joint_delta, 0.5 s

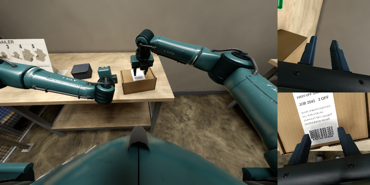R joints 88 13 -83 75 -106 84 49, 576 -8 139, 28 8 -96, 21 -98 -2, 53. L joints 96 37 -115 126 8 -97 22, 525 162 178, 95 21 -23, 23 5 97, 27. Torso joints 339. Base. Head 0 47. Camera 109 0 466, 68 0 -73, 0 -100 0

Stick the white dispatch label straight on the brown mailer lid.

R539596535476547531375508 L499500499500494498502533 B500500500 E500499
